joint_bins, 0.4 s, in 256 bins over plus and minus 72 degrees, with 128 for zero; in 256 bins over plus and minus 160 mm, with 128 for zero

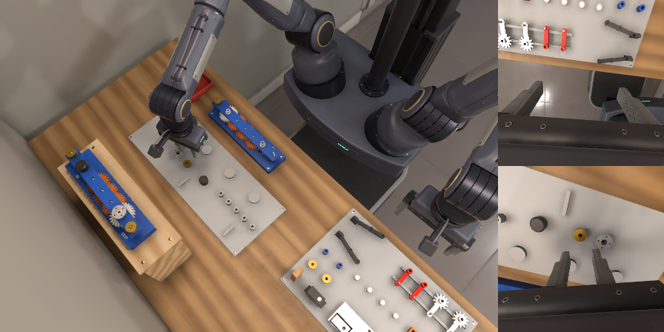R joints -1 35 12 78 -28 73 2, 537 -190 56, 0 0 -100, 32 -95 0, 32. L joints 11 -5 1 98 -20 83 -8, 342 355 170, 0 0 -100, 0 -100 0, 110. Torso joints 380. Base. Camera 723 279 990, -26 -32 -91, -71 70 -4

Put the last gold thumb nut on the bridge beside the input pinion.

134 137 139 122 120 129 88 74 128 128 128 128 128 128 128 255 129 128 128 128
